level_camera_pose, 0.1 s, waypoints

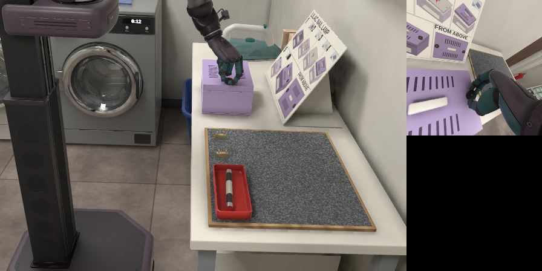R 108 562 1327, 1 100 1, 79 0 -61, 17, tips 14 30 123, 23 63 124, 6 61 124, -10 43 56, -22 42 51. Base. Camera 685, 3 50 86, 100 -5 0
R527640582501600501579500439017t500500500i500500500m500500500r500500500l500500500 B500500500

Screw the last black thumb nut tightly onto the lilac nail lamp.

R527641582500600500504500400003t506520493i499493498m500496498 B500500499
